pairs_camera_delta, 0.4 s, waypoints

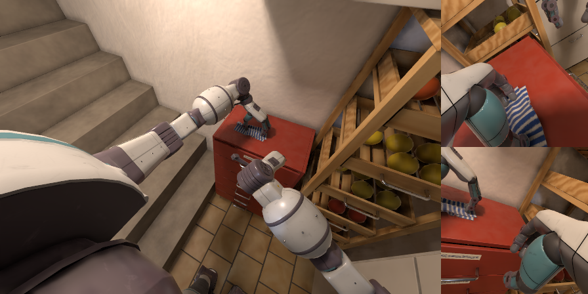R 211 94 729, 13 40 91, 79 -59 15, 40, tips 21 28 153, 30 88 154, 6 88 154. L 189 -92 918, 2 64 77, -91 -31 28, 69, tips 22 -12 152, 30 -102 154, 6 -100 154. Camera 812, 0 -62 -78

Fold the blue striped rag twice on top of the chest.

R: position x=+0 y=-1 z=+0 grip=+1 thumb thumb_x=+0 thumb_y=+0 thumb_z=+0 index index_x=+0 index_y=+0 index_z=+0 middle middle_x=+0 middle_y=+0 middle_z=+0 | L: position x=-6 y=+0 z=+3 rotation rx=-0.2 ry=+0.3 rz=-0.3 grip=-36 thumb thumb_x=+1 thumb_y=-31 thumb_z=-3 index index_x=+0 index_y=+17 index_z=-1 middle middle_x=+0 middle_y=+7 middle_z=-1
